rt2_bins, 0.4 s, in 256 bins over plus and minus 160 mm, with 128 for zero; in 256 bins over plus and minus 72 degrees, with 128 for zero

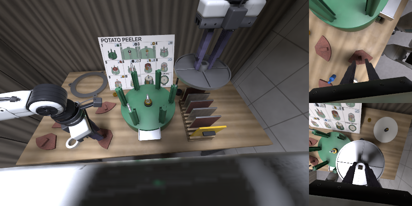R 444 -190 304, 0 0 -100, 2 -100 0, 34. L 299 241 68, 0 0 -100, -85 -53 0, 36. Base. Head -3 56. Camera 141 -4 528, 56 -3 -83, -5 -100 0

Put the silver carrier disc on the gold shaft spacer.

0 129 193 127 128 128 128 208 128 128 128 128 128 128 184 128 128 128 128 128
